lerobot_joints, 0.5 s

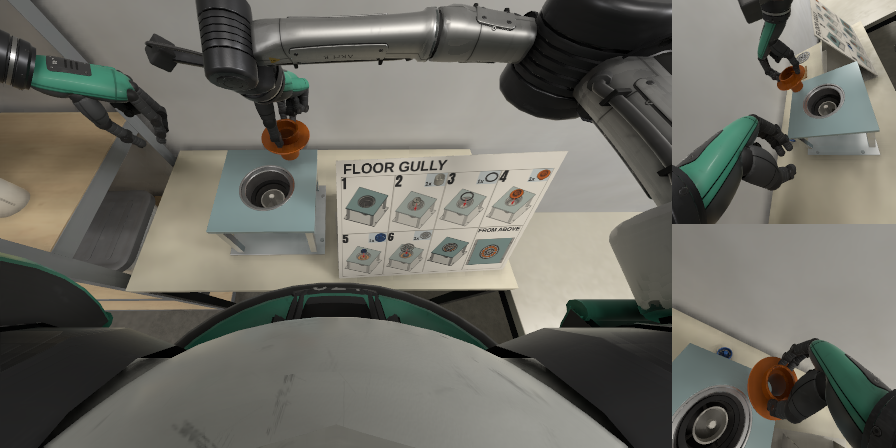R joints 92 6 -91 98 -127 95 -81, 443 104 256, 0 0 -100, 99 -16 0, 51, tips 15 13 124, 24 79 126, 6 79 125, -10 42 56, -22 42 51. L joints 14 51 16 110 86 -100 -41, 401 342 274, 0 0 -100, -49 87 0, 18, tips 15 -30 125, 24 -63 125, 7 -63 126, -10 -40 66, -22 -39 59. Torso joints 337. Base. Head 0 62. Camera 82 0 573, 43 0 -90, 0 -100 0
{"right_j1.pos": 92.3, "right_j2.pos": 6.1, "right_j3.pos": -91.4, "right_j4.pos": 97.6, "right_j5.pos": -126.9, "right_j6.pos": 95.4, "right_j7.pos": -80.7, "right_grip.pos": 53, "right_thumb_x.pos": 15.4, "right_thumb_y.pos": 13.5, "right_thumb_z.pos": 124.3, "right_index_x.pos": 23.8, "right_index_y.pos": 78.6, "right_index_z.pos": 125.5, "right_middle_x.pos": 5.9, "right_middle_y.pos": 79.4, "right_middle_z.pos": 125.1, "right_ring_x.pos": -10.4, "right_ring_y.pos": 41.9, "right_ring_z.pos": 56.3, "right_little_x.pos": -21.9, "right_little_y.pos": 41.5, "right_little_z.pos": 51.2, "left_j1.pos": 13.5, "left_j2.pos": 50.9, "left_j3.pos": 15.6, "left_j4.pos": 110.4, "left_j5.pos": 85.8, "left_j6.pos": -99.5, "left_j7.pos": -41.0, "left_grip.pos": 19, "left_thumb_x.pos": 14.6, "left_thumb_y.pos": -29.9, "left_thumb_z.pos": 124.6, "left_index_x.pos": 24.1, "left_index_y.pos": -63.2, "left_index_z.pos": 125.2, "left_middle_x.pos": 6.6, "left_middle_y.pos": -63.1, "left_middle_z.pos": 125.6, "left_ring_x.pos": -9.9, "left_ring_y.pos": -40.2, "left_ring_z.pos": 65.7, "left_little_x.pos": -21.7, "left_little_y.pos": -38.7, "left_little_z.pos": 59.5, "t1.pos": 337.4, "forward.pos": 0.0, "left.pos": 0.0, "turn_left.pos": 0.0, "pan.pos": 0.0, "tilt.pos": 61.9}

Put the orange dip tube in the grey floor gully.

{"right_j1.pos": 91.9, "right_j2.pos": 0.2, "right_j3.pos": -92.4, "right_j4.pos": 101.0, "right_j5.pos": -127.1, "right_j6.pos": 95.7, "right_j7.pos": -78.6, "right_grip.pos": 37, "right_thumb_x.pos": 15.3, "right_thumb_y.pos": 24.9, "right_thumb_z.pos": 123.2, "right_index_x.pos": 23.6, "right_index_y.pos": 72.3, "right_index_z.pos": 124.3, "right_middle_x.pos": 5.9, "right_middle_y.pos": 73.0, "right_middle_z.pos": 124.1, "right_ring_x.pos": -10.2, "right_ring_y.pos": 41.7, "right_ring_z.pos": 56.3, "right_little_x.pos": -21.2, "right_little_y.pos": 40.7, "right_little_z.pos": 51.9, "left_j1.pos": 13.5, "left_j2.pos": 50.9, "left_j3.pos": 15.6, "left_j4.pos": 110.4, "left_j5.pos": 85.8, "left_j6.pos": -99.5, "left_j7.pos": -41.0, "left_grip.pos": 19, "left_thumb_x.pos": 14.6, "left_thumb_y.pos": -30.0, "left_thumb_z.pos": 124.6, "left_index_x.pos": 24.1, "left_index_y.pos": -64.0, "left_index_z.pos": 125.1, "left_middle_x.pos": 6.6, "left_middle_y.pos": -63.1, "left_middle_z.pos": 125.6, "left_ring_x.pos": -9.9, "left_ring_y.pos": -40.3, "left_ring_z.pos": 65.8, "left_little_x.pos": -21.4, "left_little_y.pos": -38.6, "left_little_z.pos": 59.4, "t1.pos": 337.4, "forward.pos": 0.2, "left.pos": 0.0, "turn_left.pos": 0.0, "pan.pos": 0.0, "tilt.pos": 61.8}
